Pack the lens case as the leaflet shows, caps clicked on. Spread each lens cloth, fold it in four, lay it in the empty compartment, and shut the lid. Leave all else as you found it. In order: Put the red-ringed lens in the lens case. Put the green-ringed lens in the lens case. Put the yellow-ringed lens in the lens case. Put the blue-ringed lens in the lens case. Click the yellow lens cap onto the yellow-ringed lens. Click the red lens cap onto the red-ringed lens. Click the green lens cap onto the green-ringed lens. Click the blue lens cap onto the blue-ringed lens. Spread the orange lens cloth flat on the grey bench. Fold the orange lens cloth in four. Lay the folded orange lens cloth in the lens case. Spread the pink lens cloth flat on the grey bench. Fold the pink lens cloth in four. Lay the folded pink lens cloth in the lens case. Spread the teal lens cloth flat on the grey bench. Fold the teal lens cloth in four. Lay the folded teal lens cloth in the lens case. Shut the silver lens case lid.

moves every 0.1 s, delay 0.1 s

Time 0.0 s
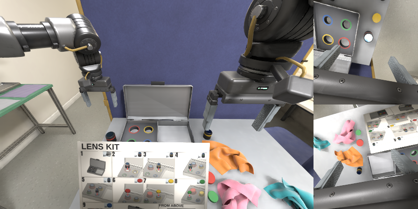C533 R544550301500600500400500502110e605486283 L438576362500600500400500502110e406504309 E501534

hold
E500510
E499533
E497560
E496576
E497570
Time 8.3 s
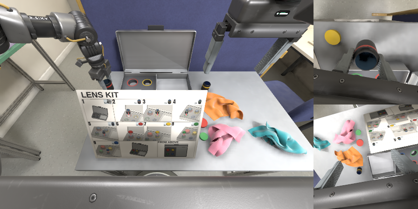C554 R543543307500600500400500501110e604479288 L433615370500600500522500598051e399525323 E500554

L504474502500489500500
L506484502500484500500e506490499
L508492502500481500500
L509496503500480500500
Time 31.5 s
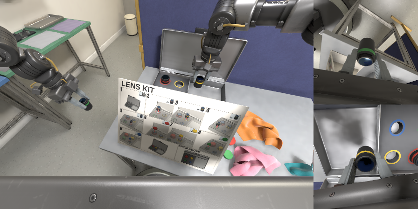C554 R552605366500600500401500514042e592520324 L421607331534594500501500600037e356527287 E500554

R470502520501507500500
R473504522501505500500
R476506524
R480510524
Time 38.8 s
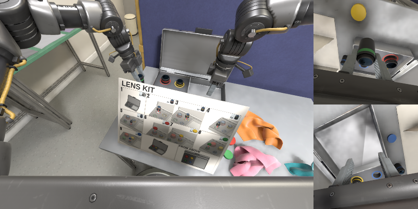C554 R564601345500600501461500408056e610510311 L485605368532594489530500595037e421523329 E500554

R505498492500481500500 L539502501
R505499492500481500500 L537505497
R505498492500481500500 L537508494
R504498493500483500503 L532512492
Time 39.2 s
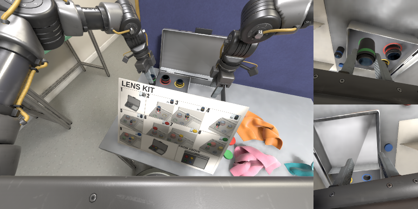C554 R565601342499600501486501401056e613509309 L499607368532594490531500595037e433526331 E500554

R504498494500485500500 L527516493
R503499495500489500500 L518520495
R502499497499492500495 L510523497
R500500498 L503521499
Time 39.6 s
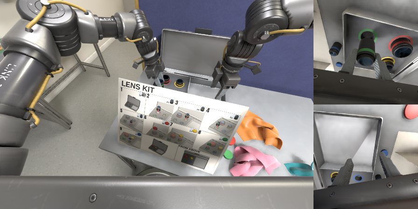C554 R567600340499600501501501400059e614509308 L507613365532594490530500595037e438530331 E500554

L501516500
L500509500
hold
hold
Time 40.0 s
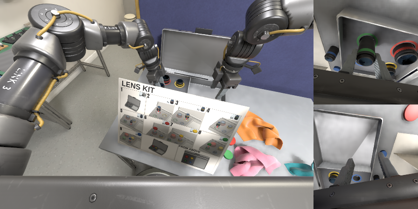C554 R567600340499600500504500400054e615509308 L508619365532594490530500595037e439534332 E500554

hold
hold
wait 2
Le501495499
L499500500
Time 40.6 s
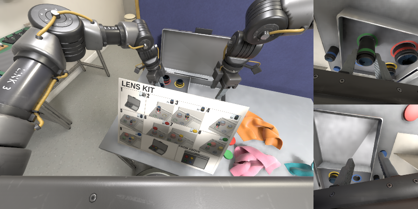C554 R567600340499600500504500400054e615509308 L508619365532594490530500595037e439534332 E500554

L499502500
R500499500 L499504500
L500506500
L500507500
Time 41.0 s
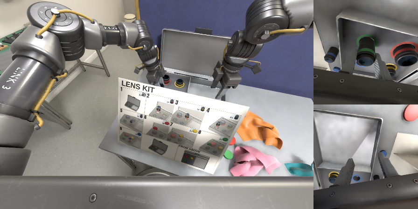C554 R567600340499600500504500400054e615509308 L507619365532594490530500595037e439534332 E500554

L500507499
L499507500
L499508500
L499508500
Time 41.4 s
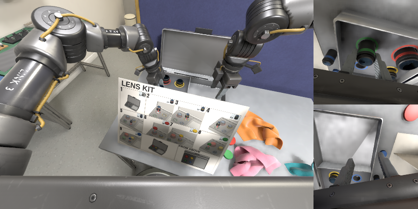C554 R567600340499600500504500400054e614509308 L507623365533594490531500595037e439536332 E500554

L499509499
L500508499
L500506500
L499503500
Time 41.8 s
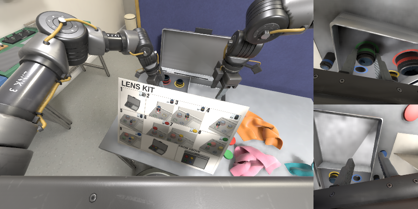C554 R567600340499600500504500400054e615509307 L507626365532594490530500595037e440538333 E500554

hold
hold
hold
L500501500500500500514
L500500500500500500513
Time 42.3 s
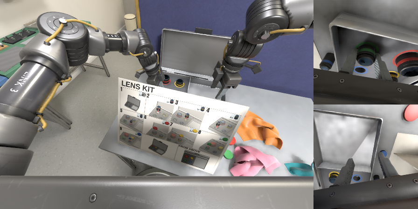C554 R567600340499600500504500400054e614509308 L507626365533594490530500595037e440538333 E500554

hold
hold
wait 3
L498492500
R499500500500499500500 L496484500
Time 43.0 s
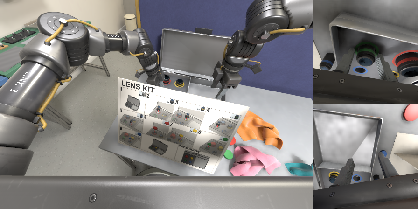C554 R567600340499600500504500400054e615509308 L507626365532594490530500595050e440538333 E500554

R496500499500496500500 L492474501
R492500499500492500500 L488471501500500501504
R487501499500487501500e492497504 L480474502500495503500
R483501499499483502500e490497505 L472481502500490506505
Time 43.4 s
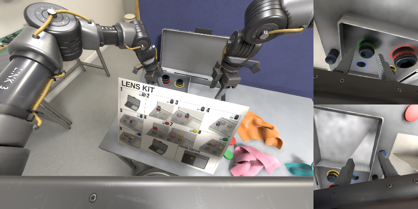C554 R565600340499600500511500401054e613508309 L504616366532594490530500595054e435531332 E500554

R481501498498481502500e488498507 L464488502501487508500
R480501499498481502500e488500508 L460492502501486509504
R481501499499481502500e488499507 L458494502501485509500
R481502499499481503500e487500507 L459496501501485509503
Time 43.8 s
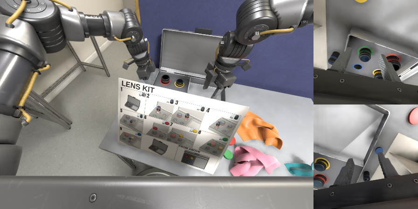C554 R558601340497600497532498405054e609508311 L492612367524597496515501599062e429527331 E500554

R481502498499481503500 L463500499501485509500
R481502498498481502500 L467506496500484509500
R481502498498481502500 L473514493499483508500
R480502498499481503500 L479520491498482508500
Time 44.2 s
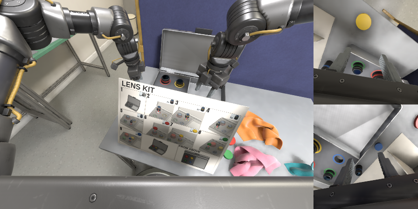C553 R550602339495600494558498419054e602508315 L476613366512599501491500600065e421525329 E500554

R480501499499481503500 L482524489498482507500
R481501499499480502500 L484524489498483507500
R481501499498480502500 L488519491499486506500e501508502
R480502498499481502500 L492513493499491504500
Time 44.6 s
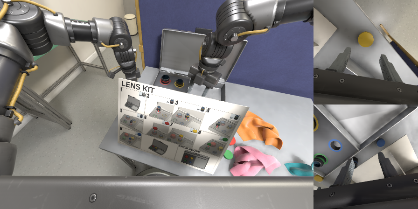C554 R543602339494599491578499437054e596508317 L469622362503600500468501595065e420530330 E500554

R478505498499483502500 L496506496500495502500
R476509497499485502500
R472513497499488501500e473505510
R470516497500490500500
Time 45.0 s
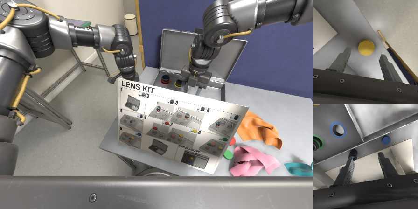C554 R534605338494599488590500456054e587510321 L467624361500600500462500592065e420531331 E500554

R470519496500491500500
R471521496500491500500
R476524495500493500500
R483526495501496500500
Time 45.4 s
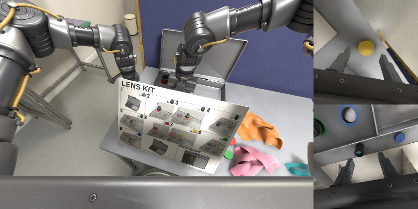C554 R522612337496599486595500467054e576515325 L468624361500600500462500593065e420530331 E500554

R490523496
R496516497
R499508499500500501500
R500503499
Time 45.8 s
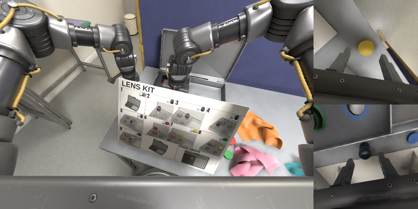C554 R519620335496599487595500469054e573520327 L468624361500600500462500593065e420530330 E500554

hold
hold
hold
R500502500 L500503500
R500505500 L499508500
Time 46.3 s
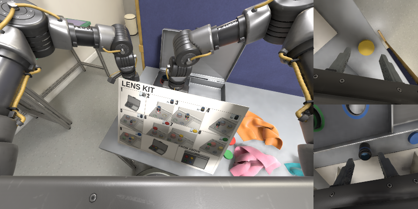C554 R519621335495599487595501470054e573520328 L468624361500600500462500593065e420531331 E500554

R500509499 L499514501
R500511499 L499517501
R499513500 L499519501
R499513500 L500519500
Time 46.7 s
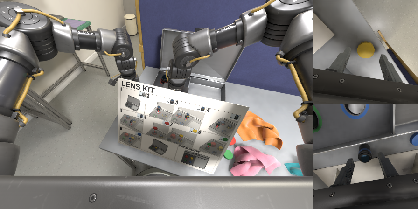C554 R519624335495599487595501470054e573523328 L467629361500600500462500593065e421535331 E500554

R500510499500500499500 L500516500
R501506500 L500510499
hold
R500501500 L500501500
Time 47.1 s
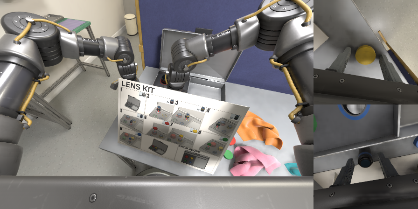C554 R519628335496599487595500470054e572526329 L467635361500600500462500593065e421538332 E500554

hold
L500500500
hold
R500500500500500500460 L500499500500500500460
R500500500500500500460 L500499500500500500460
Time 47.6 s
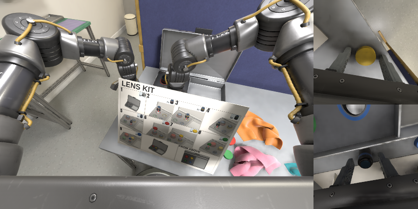C554 R519628335496599487595500470054e572526329 L467635361500600500462500593065e421538332 E500554

R500500500500500500460 L500500500500500500460
R500500499500500500460 L500500500500500500460
L500500500500500500460
L500500500500500500490
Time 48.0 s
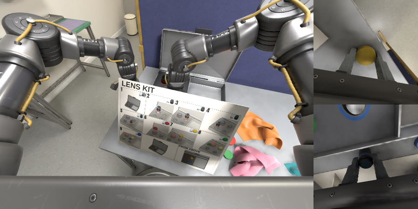C554 R518628335496599487595500470030e572526329 L467635361500600500462500593043e421538332 E500554

L500500500500500500490
L500500500500500500490
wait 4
R500493500e500492498 L500494499
R500486500e500486496 L500488499
R499478500 L500479500
R500474499 L500475500
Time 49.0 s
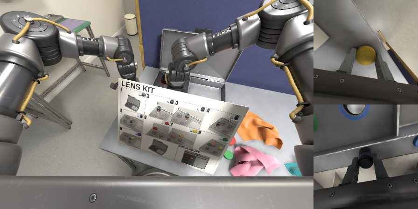C554 R518625335496599487595500470030e572521328 L467632361500600500462500593043e420536331 E500554

R501470500 L502472503
R502470502 L502472506e505479497
R502473507 L504472510
R504479512 L506473512
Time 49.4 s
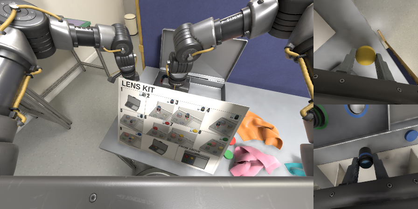C554 R519614335496599487595500470030e574514325 L468621363500600500462500593043e421528330 E500554

R506488519 L507475513
R509495525 L505479512
R511499529 L504484510
R512499531 L503489507
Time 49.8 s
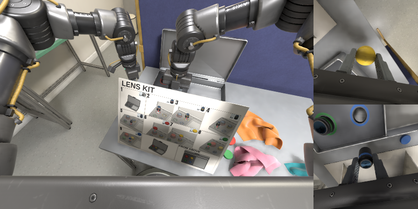C554 R521609342496599487595500470030e574512325 L470613367500600500462500593043e425524330 E500554

R512500531
R511501530 L500497501
R510506525
R507511519
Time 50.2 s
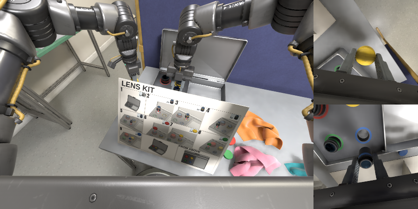C554 R526609355496599487595500470030e572515326 L470610369500600500462500593043e427523329 E500554

R505517511
R502520505
R500518501e498509503
R500514500
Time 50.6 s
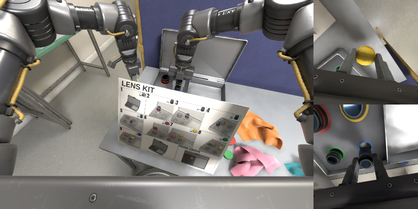C554 R528616359496599487595500470030e571520327 L470610369500600500462500593043e427523329 E500554

hold
R500502499
hold
hold
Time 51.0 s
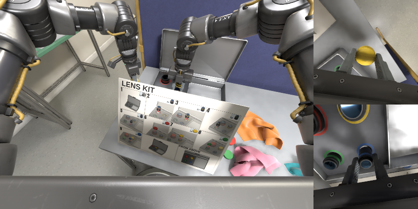C554 R528619359496599487595500470030e571520328 L470610369500600500462500593043e427523329 E500554

hold
R500500500
R501501499
R501502499
R501503499
R500504500
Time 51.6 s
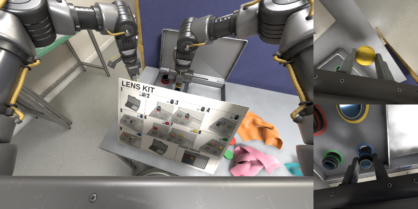C554 R528619359496599487595500470030e571521328 L470610369500600500462500593043e427523329 E500554

R500506500
R500507500
R500507500
R500508500
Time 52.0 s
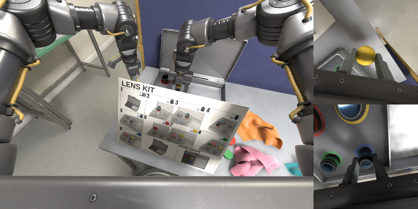C554 R528621359496599487595500470030e571522328 L470610369500600500462500593043e427523329 E500554

R500508500
R500508500
R500508500
R500507500e503512503
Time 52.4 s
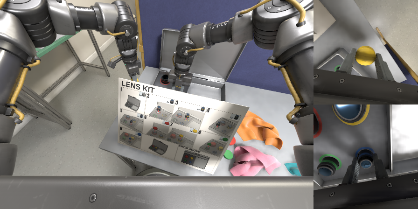C554 R528625359496599487595500470030e570525329 L470610369500600500462500593043e427523329 E500554

R500506500
R500504500
R500503500
hold
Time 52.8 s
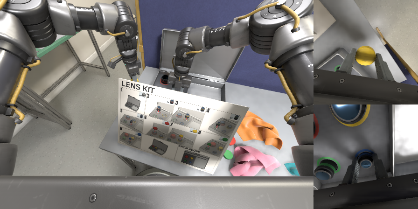C554 R528627359496599487595500469030e571528330 L470610369500600500462500593043e427523330 E500554

hold
hold
R500501500500500500515
R500499500500500500512
L500500500
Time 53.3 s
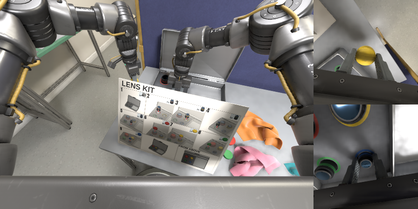C554 R528627359496599487595500469037e571528330 L470610369500600500462500593043e427523330 E500554

hold
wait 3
R500498500 L500498500
R500491500e501492500 L500491500e501490500
R500482499e501482500 L500482500e501481500
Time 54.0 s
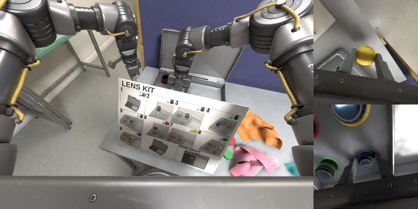C554 R528627359496599487595500469042e571527330 L470610369500600500462500593043e427522329 E500554

R500474499e501475500 L500474499e501474500
R500473499e501474500 L500473499e500474500
R500475500e500475500 L500475499e500475500
R500481500e500480500 L500481500e501480501
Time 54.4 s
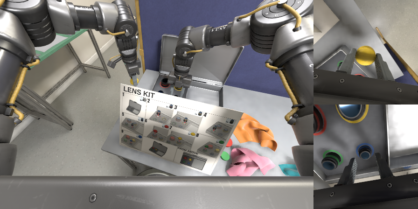C553 R528626359496599487595500469042e572528330 L470609369500600500462500593043e427522329 E500554

R500490500e500488500 L500490500
R500497500
hold
hold
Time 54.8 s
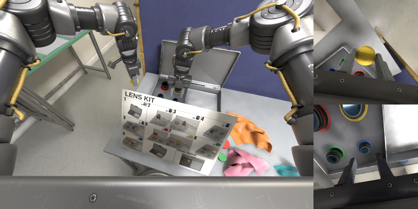C554 R528627359496599487595500469042e571528330 L470610369500600500462500593043e427522329 E500554

hold
hold
R507498496500503500500
R514496493500506500500
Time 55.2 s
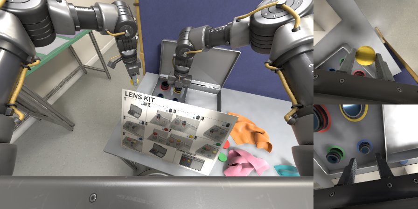C554 R529627358496599487595500469042e572528330 L470610369500600500462500593043e427522329 E500554

R524494488500510501500
R530492484500513501500
R535491482500516500500
R534491483500516500500
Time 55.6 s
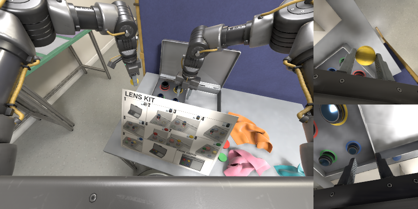C554 R539624353493599488588500453042e587526327 L470610369500600500462500593043e427522329 E500554

R534493483499516500500
R533494484499516500504
R532496483499517500500
R531497483500518500507e537498482
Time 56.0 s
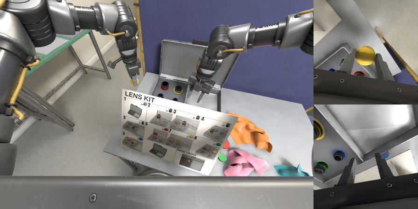C554 R551622347491599489578500437042e600525322 L470610369500600500462500593043e427522329 E500554

R530498483500519501500e535499481
R528498483499519501503
R528499483499520501500
R528501483499519500504
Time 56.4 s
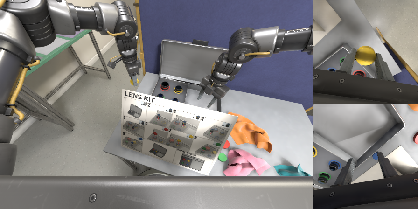C554 R563621340487599492557501418052e617525313 L470610369500600500462500593043e427522329 E500554

R529500483499519500500
R529500483499519501503
R529499483500519501500
R528500483500520501503
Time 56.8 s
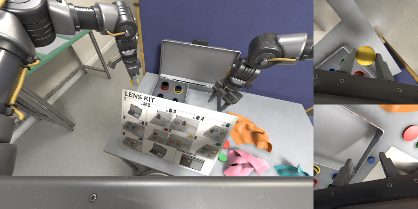C554 R574621333484599495533501406059e630528303 L470610369500600500462500593043e427522329 E500554

R528500483499519500500
R527500482499519500500e527505470
R524502479499518500500e525506470
R521505475500518500500e524508469
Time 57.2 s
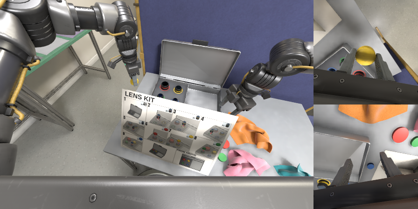C554 R585621326483599499508500400062e641530291 L470610369500600500462500593043e427522329 E500554

R516508471500517500500e524515469
R512510467500517500504e521520470
R510512464499516500500e520519470
R508513464500516500500e517515471
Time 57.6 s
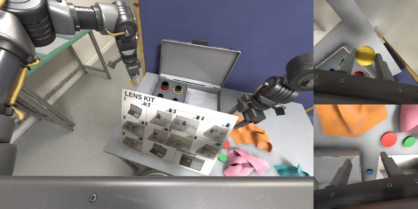C554 R590625314483598503485500401066e649537279 L470610369500600500462500593043e427522329 E500554

R504515467500514500497
R498518469500511500500
R490522475499506500500
R484524480
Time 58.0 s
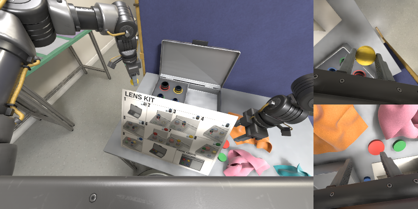C553 R591631303484598506471500404063e652541273 L470610369500600500462500593043e427522330 E500554

R484520486
R489514490
R495507495
R498502498
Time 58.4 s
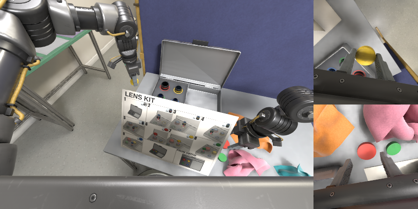C554 R586638298484599505470500405063e651545277 L470610369500600500462500593043e427522329 E500554

hold
hold
hold
R499503500
R498508501
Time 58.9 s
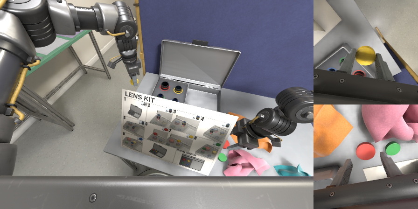C554 R585638298483599505470500405063e650545278 L470610369500600500462500593043e427522329 E500554

R497513501e498511505
R497516502e499514505
R497518501
R498517500
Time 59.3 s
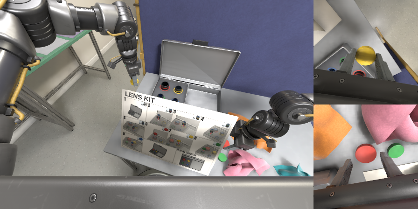C554 R584644298483599505470500405063e649549280 L470610369500600500462500593043e427522329 E500554

R499513500
R499508500
R500504500
hold
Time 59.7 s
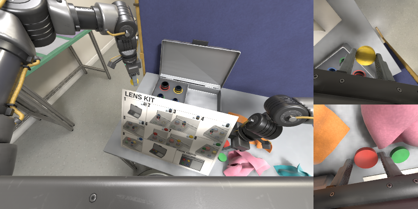C554 R584648298484599505470500405063e649552281 L470610369500600500462500593043e427522329 E500554

hold
hold
R499500500500500500460
R499500500500500500460
R500500500500500500460
